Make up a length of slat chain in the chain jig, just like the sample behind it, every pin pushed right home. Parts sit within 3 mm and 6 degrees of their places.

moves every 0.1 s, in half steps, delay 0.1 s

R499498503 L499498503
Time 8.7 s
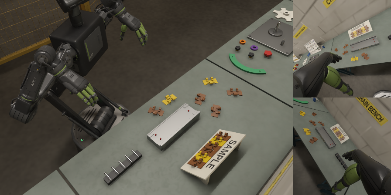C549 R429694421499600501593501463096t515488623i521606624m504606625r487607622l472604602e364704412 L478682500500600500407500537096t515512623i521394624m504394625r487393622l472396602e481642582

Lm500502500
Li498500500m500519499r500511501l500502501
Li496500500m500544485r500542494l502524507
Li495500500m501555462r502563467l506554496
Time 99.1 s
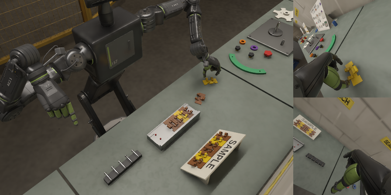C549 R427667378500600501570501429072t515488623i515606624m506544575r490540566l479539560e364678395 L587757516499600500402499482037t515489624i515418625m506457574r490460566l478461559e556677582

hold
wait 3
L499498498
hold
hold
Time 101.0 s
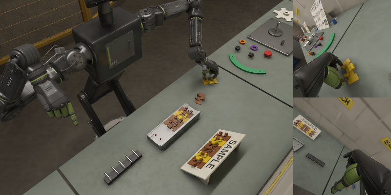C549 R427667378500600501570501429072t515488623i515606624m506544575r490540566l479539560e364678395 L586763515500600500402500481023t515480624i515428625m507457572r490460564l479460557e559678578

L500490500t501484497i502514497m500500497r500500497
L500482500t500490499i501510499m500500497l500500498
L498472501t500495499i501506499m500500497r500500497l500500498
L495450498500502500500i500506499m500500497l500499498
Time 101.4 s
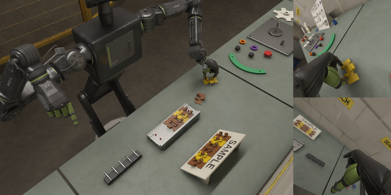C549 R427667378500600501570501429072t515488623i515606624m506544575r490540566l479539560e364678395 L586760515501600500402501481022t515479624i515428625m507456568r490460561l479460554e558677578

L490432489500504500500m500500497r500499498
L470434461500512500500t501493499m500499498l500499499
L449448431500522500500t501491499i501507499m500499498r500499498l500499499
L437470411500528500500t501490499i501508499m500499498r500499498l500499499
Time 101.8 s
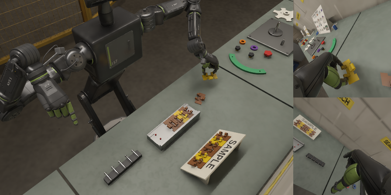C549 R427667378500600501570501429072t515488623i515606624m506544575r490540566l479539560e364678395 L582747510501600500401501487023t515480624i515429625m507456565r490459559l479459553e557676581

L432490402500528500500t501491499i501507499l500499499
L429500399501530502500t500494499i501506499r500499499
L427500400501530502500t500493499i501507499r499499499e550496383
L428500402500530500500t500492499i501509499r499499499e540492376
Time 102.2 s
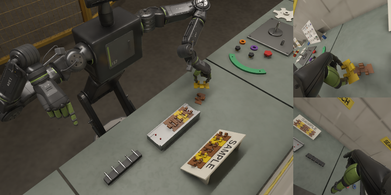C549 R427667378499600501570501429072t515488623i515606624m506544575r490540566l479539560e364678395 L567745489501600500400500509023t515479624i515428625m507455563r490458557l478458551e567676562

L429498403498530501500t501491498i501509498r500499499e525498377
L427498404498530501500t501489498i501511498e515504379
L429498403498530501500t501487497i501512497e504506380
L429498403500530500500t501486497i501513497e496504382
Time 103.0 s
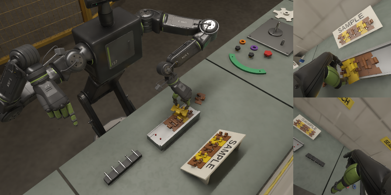C549 R427667377499600501570501429072t515488623i515606624m506544575r490540566l479539560e364678395 L535745446501600500414500552022t515479624i516429625m507455563r490457556l478458551e570676510

L433498408498530501500e461504415
L441504420498526501500e463506429
L452512439498520501500
L471516463498512501500
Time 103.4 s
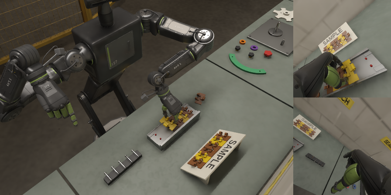C549 R427668377500600501570501429072t515488623i515606624m506544575r490540566l479539560e364678395 L522747427501600501427500568022t515479624i516429625m507455563r490457556l478458551e562677491

L488516484498506501500
L496510497
hold
L502498504
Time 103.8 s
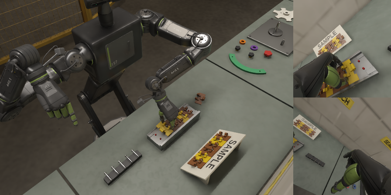C549 R427667377500600501570501429072t515488623i515606624m506544575r490540566l479539560e364678395 L519749423500600500430500571022t515479624i516429625m507455563r490457556l478458551e559680487

hold
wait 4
L500498504
hold
L500498504
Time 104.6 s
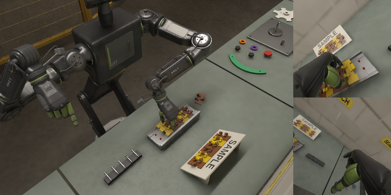C549 R427668377500600501570501429072t515488623i515606624m506544575r490540566l479539560e364678395 L519749423500600500430500571022t515479624i516429625m507455563r490457556l478458551e559680487

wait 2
L499506503500498500500
L501514502499496503500
L503516501
L507510501
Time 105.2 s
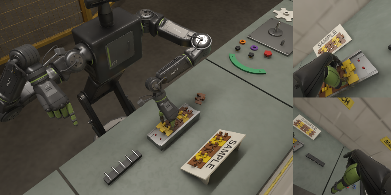C549 R427668377500600501570501429072t515488623i515606624m506544575r490540566l479539560e364678395 L519751423499600500429500570022t515479624i516429625m507455563r490457556l478458551e559681487

L511508504
L511508508
L509506509t503485497
L506504508
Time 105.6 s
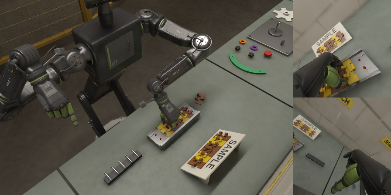C549 R427668377500600501570501429072t515488623i515606624m506544575r490540566l479539560e364678395 L520754423499600500428499570022t514479624i516429625m507455563r490457556l478458551e560683488

L505502506
L503502505500502500500
hold
L502500504
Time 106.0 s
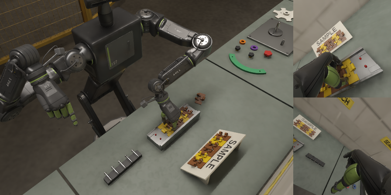C549 R427668377500600501570501429072t515488623i515606624m506544575r490540566l479539560e364678395 L521755424499600500429499570022t515479624i516429625m507455563r490457556l478458551e560683489

hold
hold
hold
Lt501492499i500507499
Lt499500500i500501500
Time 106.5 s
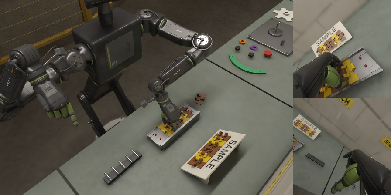C549 R427668377500600501570501429072t515488623i515606624m506544575r490540566l479539560e364678395 L521755424499600500429499571022t516479624i516429625m507455563r490457556l478458551e561683490

Lt500502500i500498500
Lt500504500i500496500
Lt501505500i500493500m500501503r500501502l500501501
Lt500505500i499492500m500501506r500503503l501502505
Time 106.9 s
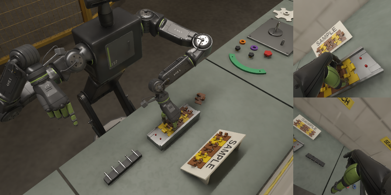C549 R427668377500600501570501429072t515488623i515606624m506544575r490540566l479539560e364678395 L522755424499600500429499570028t515483624i516426625m507455563r490457556l478458551e561683490

L499498503t500502500i499496500m500500506r500502506l500501504
Lm500500506r500501504l501502504
L502492504m500500505l501501504
L502480504i500499500r500500502l501501504e502480499
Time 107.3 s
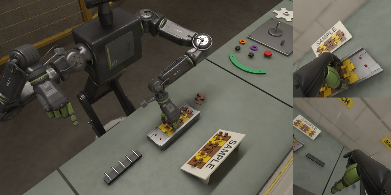C549 R427668377500600501570501429072t515488623i515606624m506544575r490540566l479539560e364678395 L521755424499600500429499571032t515486624i515422625m507456571r490460561l478461556e561683489

L511464517500510500500i500499500m500500502r500500502
L525450537499522498500r500500502
L548456563500538500500t500501500i500499500r500500502l500500501
L568474589500554500500r500500502e554460652
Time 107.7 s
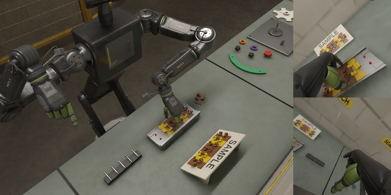C549 R427668377500600501570501429072t515488623i515606624m506544575r490540566l479539560e364678395 L525747429500600500438500578033t515486624i515420625m507456574r490460564l479461559e564677495

L577492605500564500500t500502500i500498500r500500502e542464682
L580498610500568500500e517470690
L571498597500560500500t500502500i500498500e497470664
L555496576500548500500e485468612
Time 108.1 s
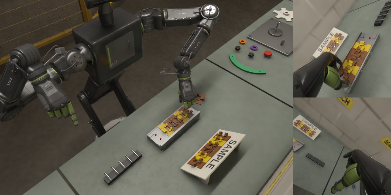C549 R427667378500600501570501429072t515488623i515606624m506544575r490540566l479539560e364678395 L542746451500600500479500598035t515488624i515419625m507456574r490460566l479461559e573669532

L545498560502540499500e483462575
L543500557502536499500t500501500i500499500e481464558
L541498553500534500500e481480553
L538500551500532500500e484506550
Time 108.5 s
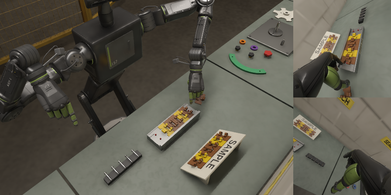C549 R427667377500600501570501429072t515488623i515606624m506544575r490540566l479539560e364678395 L552745464500600500509500600037t515489624i515418625m507456574r490460566l479461559e570662552

L536504551500532500500e484530554
L535502550500532500500e484540554
L533514549500532500500e486544545
L531540545500530500500e493546526
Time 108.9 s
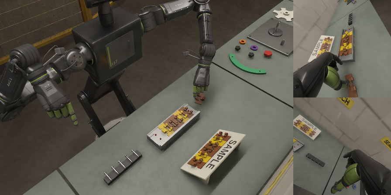C549 R427667378500600501570501429072t515488623i515606624m506544575r490540566l479539560e364678395 L560746474500600500531500595038t515489624i515417625m507456574r490460566l479461559e566667564

L525554537500524500500e499538507
L514546520
L505526506499504498500
L498510501
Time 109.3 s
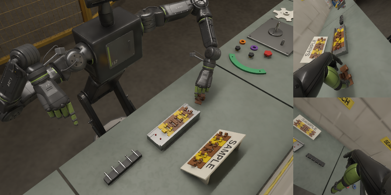C549 R427667378499600501570501429072t515488623i515606624m506544575r490540566l479539560e364678395 L564756480500600500544500590038t515489624i515417625m507456574r490460566l479461559e565674567

hold
hold
hold
hold
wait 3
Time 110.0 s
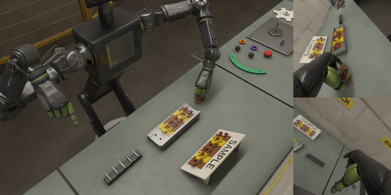C549 R427667378500600501570501429072t515488623i515606624m506544575r490540566l479539560e364678395 L564757480500600500544500590038t515489624i515417625m507456574r490460566l479461559e565675566

L498500501
hold
L498498501
hold
L498500501
L496510500
L495522498
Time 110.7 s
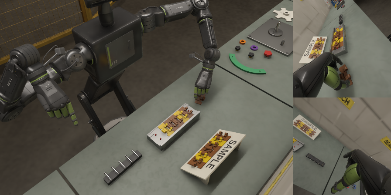C549 R427667378500600501570501429072t515488623i515606624m506544575r490540566l479539560e364678395 L564757480500600500544500590038t515489624i515417625m507456574r490460566l479461559e566675566

L496526500
L498524501t500495500i500505500
L499514503t500488500i500512500
L499504503t500488500i500512500
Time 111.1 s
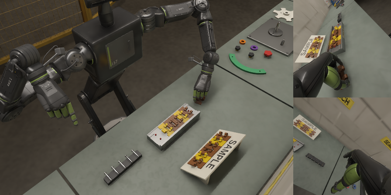C549 R427667378500600501570501429072t515488623i515606624m506544575r490540566l479539560e364678395 L563763480500600500544500590034t515487624i515420625m507456574r490460566l479461559e567676564

Lt500498500i500502500
Lt501493499i501507499m500500499r500500499l500500499
Lt501487497i502513497m500500497r500500497l501500497
L498500501t501485497i502515497
L498496501t501484497i502515497m500500497r500500497l501499497
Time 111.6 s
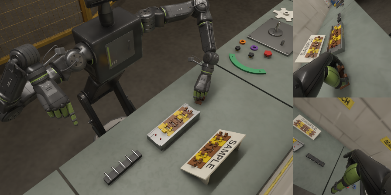C549 R427667378500600501570501429072t515488623i515606624m506544575r490540566l479539560e364678395 L563763480500600500544500590022t515479624i516429625m507456572r490460564l479461558e567676564

L498492501m500500497r500500497l501500497
L500482500500500500500m500500497l500500498
L498470501m500500497r500500497l500500498
L497446499500504500500
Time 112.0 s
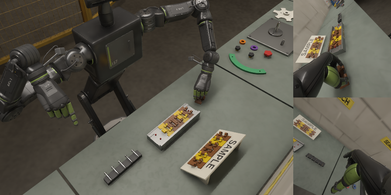C549 R427667378500600501570501429072t515488623i515606624m506544575r490540566l479539560e364678395 L563760480500600500544500590022t515479624i516429625m507456568r491460561l479461555e566676564

L493426495500508500500m500500497r500499497l500499498
L475430472500524500500
L458450449502542499500t502485497m500500497l500499498e526478439
L449472436503554501500m500499498r499499499e535482407
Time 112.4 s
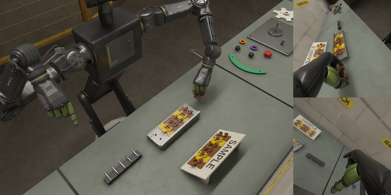C549 R427667378500600501570501429072t515488623i515606624m506544575r490540566l479539560e364678395 L560747476500600500555500583022t515479624i516429625m507456565r491459558l479460552e566673565

L448490434501556502500e531490398
L445500433499556503500e525498390
L444500436498558501500r500499499l500499499
L444496436498558501500
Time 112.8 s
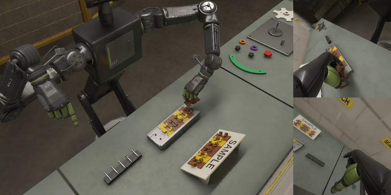C549 R427667377499600501570501429072t515488623i515606624m506544575r490540566l479539560e364678395 L548745461500600501585500553022t515479624i516429625m507455563r490459557l479459551e572671544

L445498438500556500500
L446498435500554500500e490510383
L447498437498556501500e480508381
L445498438498556501500e470508383
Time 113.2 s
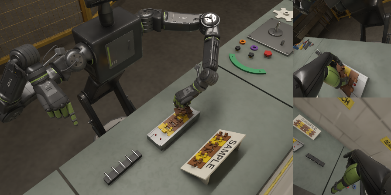C549 R427667377500600501570501429072t515488623i515606624m506544575r490540566l479539560e364678395 L537745447500600501599500513022t515479624i516429625m507455563r490458556l478458551e572673519

L445500438499556498500e461510383
L447498437499556498500e448514383
L447496437500556500500e436514387
L445498438498556501500e426512394
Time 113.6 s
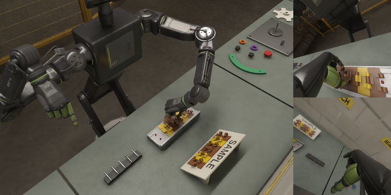C549 R427668377499600501570501429072t515488623i515606624m506544575r490540566l479539560e364678395 L525745432500600501596500470022t515479624i516429625m507455563r490458556l478458551e563675494

Re500500500 L446500439497554499500
L454504447499548498500
L461510457500542500500e418534427
L475514472499528498500e438532455
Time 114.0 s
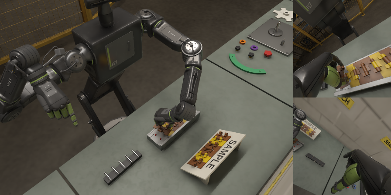C549 R427668377499600501570501429072t515488623i515606624m506544575r490540566l479539560e364678395 L514746419500600501577500437022t515479624i516429625m507455563r490458556l478458551e546679472

L488518488499514498500e463530478
L496512497e482516491
hold
hold
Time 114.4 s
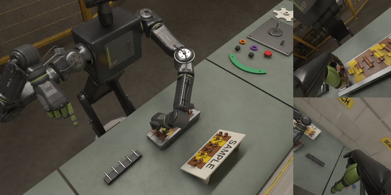C549 R427668377500600501570501429072t515488623i515606624m506544575r490540566l479539560e364678395 L512750416500600500571500429022t515479624i516429625m507455563r490458556l478458551e538685466

hold
hold
hold
hold
hold
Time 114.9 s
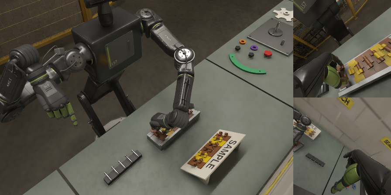C549 R427668377500600501570501429072t515488623i515606624m506544575r490540566l479539560e364678395 L512749416500600500571500429022t515479624i516429625m507455563r490458556l478458551e538684466

hold
hold
L502498504
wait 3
L501506506
L503514505500498500500
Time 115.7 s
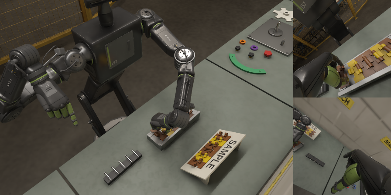C549 R427668377500600501570501429072t515488623i515606624m506544575r490540566l479539560e364678395 L512750416500600500571500429022t515479624i516429625m507455563r490458556l478458551e538684466

L505512502e495520503
L507506501e494518496
L510502506e500510500
L511500508e503510507
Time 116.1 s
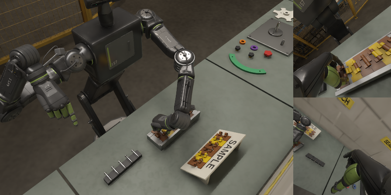C549 R427668377500600501570501429072t515488623i515606624m506544575r490540566l479539560e364678395 L513752416500600501571500430022t515479624i516429625m507455563r490458556l478458551e538688467

L508504507t504485497i501515496r500499500e501514506
L505510506e496516502
L504510505
L502506504
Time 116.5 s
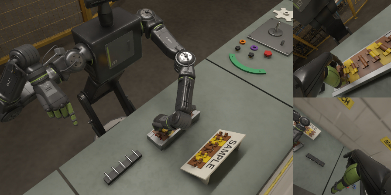C549 R427667377500600501570501429072t515488623i515606624m506544575r490540566l479539560e364678395 L514754417500600500571500430022t515478624i516428625m507455563r490457556l478458551e539690468

L503504505
hold
L503500505500502500500
hold
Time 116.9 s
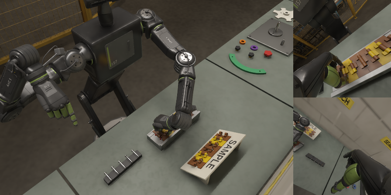C549 R427668377500600501570501429072t515488623i515606624m506544575r490540566l479539560e364678395 L515755418500600500571500430022t515478624i516428625m507455563r490457556l478458551e539691469

hold
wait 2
L498498501
hold
hold
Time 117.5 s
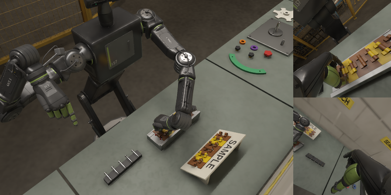C549 R427668377500600501570501429072t515488623i515606624m506544575r490540566l479539560e364678395 L515755418500600501570500429022t516478624i515428625m507455563r490457556l478458551e539691468

L501500502t501489498i501512498
Lt500496499i500504499
Lt500501500i500499500
Lt500503500i500497500
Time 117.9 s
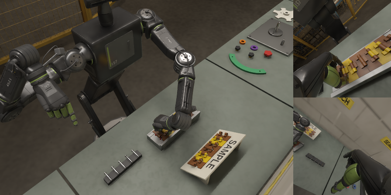C549 R427667377500600501570501429072t515488623i515606624m506544575r490540566l479539560e364678395 L515755418500600501570500429022t516478624i515428625m507455563r490457556l478458551e538691468

Lt500505500i500496500
Lt500507500i500494500m500501505r500502503l500501503
Lt500507500i500494500m500502507r500503504
Lt500506500i500494500m500501507r500502506l501502506
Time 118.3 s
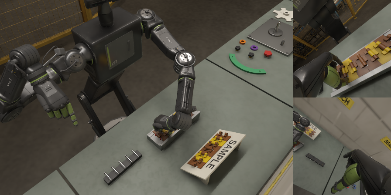C549 R427668377500600501570501429072t515488623i515606624m506544575r490540566l479539560e364678395 L515755418500600500570500429028t516483624i515423625m507456564r490458557l478459551e538691468

R502498504t500501500i500499500 L499496503t499506500m500500506l500501503
R505508502498494501500t500506502i500494502m500500499r500500499l500500499 L502486504
R509522500496486500500t500504501i500496501r500499500e517542489 L505474506500498500500i500502500r500500502l500500502
R515546495493472499500t500504501i500496501r499500500e528574489 L521458516498490501500m500500501r500500502
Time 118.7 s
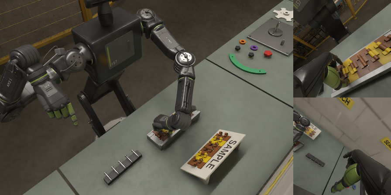C549 R427668377499600500571501430069t515490623i515604624m506544574r490540566l479539560e365679394 L515754418500600500570500429034t515486624i515418625m507457573r490460563l478460556e539691468

R521570492490458498500t500505500i500496500r500500501e529598499 L539448530495480503500t500500501i500503500r500500502
R527592491488446497500t500505500m500500501l500500501e519612520 L565460551494468505500t500497500r500500502l500500502
R532606489485438496500t500509500i500496499e503608543 L588480571493456508500e594494608
R531612487484434494500t500510496i499496498e492598557 L597494580490450507500l501500501e589500628
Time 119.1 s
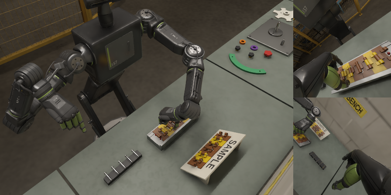C549 R432683375502600494589495454057t515496624i516594627m506544574r490540566l479539559e370698395 L523746423499600497580499440035t515488625i515421625m507457574r490460565l478461558e552687479

R531614485484434490500t500512489r500500499e503590556 L598498579489450505500t500499500e572502634
R530616483488434488500t501513483i500493489 L596500578489450505500e554504629
R529618482488432488500t501510486i501489482 L597498577489450505500e540500632
R531616481489432486500t501511492i501490484 L597498577488450503500e526496632
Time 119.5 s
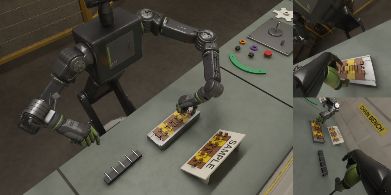C549 R439709371514598488599486502039t516512614i515587623m506544575r490540566l479539560e371718406 L544745440497599488597500474032t515486624i515421625m507457574r490460566l479460559e569687508

R532616482490432485500t500510497i501491492 L597500577489450501500
R530616483493436486500t501511499i501490498 L596502578488450499500
R528614484494442487500t501508500i502488500 L590508576488454499500
R519600489496458491500i501493500 L572526561490464498500
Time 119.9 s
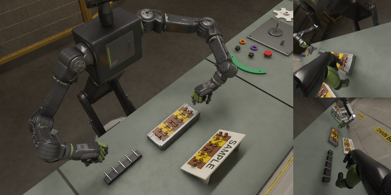C549 R446735367530595493584477549019t517525606i516573608m506544575r490540566l479539560e377727409 L565745455502598479599500512032t515486624i515421625m507457574r490460566l479460559e572687535

R510582493497476493500t500503500i500495500 L549542541495474498500
R503558496498488496500t500499500i500499500 L526540521497486499500
R500534500t500499498i501493497m500500498r500500499l500500499 L509528509499494498500e499504503
R498514501t500499500i500498500m500500499r499500500 L499514503
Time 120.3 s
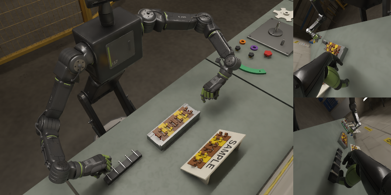C549 R450753365536593499570474567009t517530607i517565608m506544575r490540566l479539560e383730409 L577753465507597476595501532032t515486624i515421625m507457574r490460566l479460559e571689547

Rt500504498i501495498
Rt501512496i502490496m500500498r500501498l501501498
Rt500502500i500498500m500500501r501500500l501500500
Rt500498502i499504502r500500501
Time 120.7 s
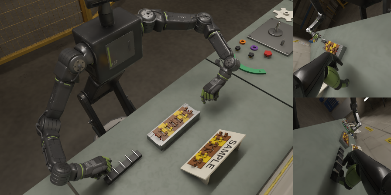C549 R449755365536593499569474567002t518533604i519558605m506543573r490540565l478539559e383731409 L578755465508597476595500533032t515486624i515421625m507457574r490460566l479460559e571689547

hold
Rl500500501
hold
Rt500499500
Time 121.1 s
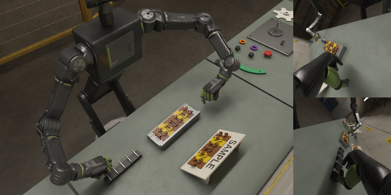C549 R449755365536593499570474567006t518531606i518562607m506543574r490540566l479539560e383731409 L578755465508597476595500532032t515486624i515421625m507457574r490460566l479460559e571689547

hold
hold
R499496503 L497498499
hold
R498496501
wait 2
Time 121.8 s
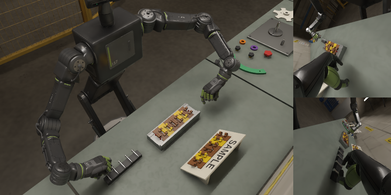C549 R449755365536593499570474567007t518531606i518562607m506543574r490540566l479539560e383730409 L577755465508597476595500532032t515486624i515421625m507457574r490460566l479460559e571689547

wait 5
R497508504
R496518506
R495528507500502500500
R495532507
